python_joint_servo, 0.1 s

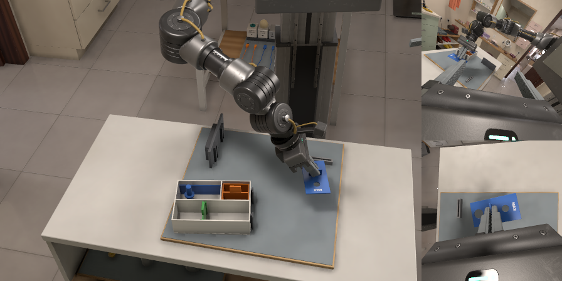R joints 81 18 -96 76 -54 13 -124, 588 -32 964, -2 52 -85, 100 5 0, 3. L joints 0 56 6 127 -48 33 -106, 391 236 1144, 19 -98 -7, -94 -20 27, 110. Torso joints 829. Camera 1471 -172 1918, -72 -9 -69, -6 100 -6
right.servo_j([1.422, 0.322, -1.678, 1.321, -0.937, 0.219, -2.170])
right.gripper.move(0.003)
left.servo_j([-0.007, 0.978, 0.106, 2.211, -0.830, 0.576, -1.842])
left.gripper.move(0.110)
torso.move(0.829)

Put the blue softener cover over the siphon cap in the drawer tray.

right.servo_j([1.410, 0.464, -1.603, 1.495, -0.935, 0.082, -1.957])
right.gripper.move(0.000)
left.servo_j([-0.005, 0.977, 0.105, 2.214, -0.830, 0.573, -1.840])
